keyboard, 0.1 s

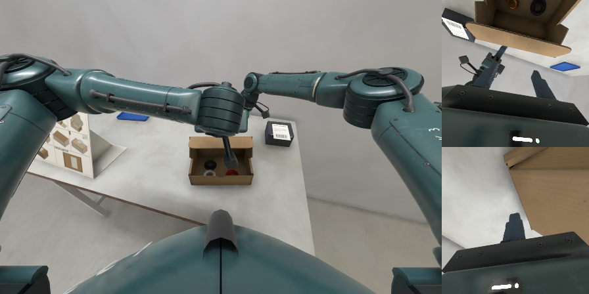R 44 389 485, -34 94 -2, -14 -7 -99, 0. L 1 256 342, 0 67 74, -100 0 0, 72. Base. Head 0 45. Camera 529, 0 71 71, 100 0 0

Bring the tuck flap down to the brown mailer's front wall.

R> a6 f7 w2 k1 q2 l1
